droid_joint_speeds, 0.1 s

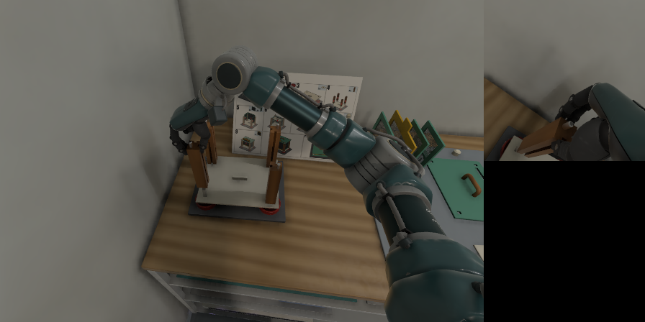R joints 67 26 -56 97 81 -79 -16, 527 49 257, -1 0 -100, 23 97 0, 18, tips 15 31 124, 23 63 125, 6 64 125, -10 43 56, -22 42 51. Torso joints 787. Base. Head -8 49. Camera 132 -13 655, 65 -9 -76, -14 -99 0

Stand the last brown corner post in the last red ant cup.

[-0.06, 0.01, -0.02, 0.00, -0.04, 0.05, -0.03, 0.97, 0.000, 0.000, 0.000, 0.000, 0.000, 0.000, 0.000, 0.000, 0.000, 0.000, 0.000, 0.000, 0.000, 0.000, 0.000, 0.000, 0.000, 0.000, 0.00, 0.00, 0.00]
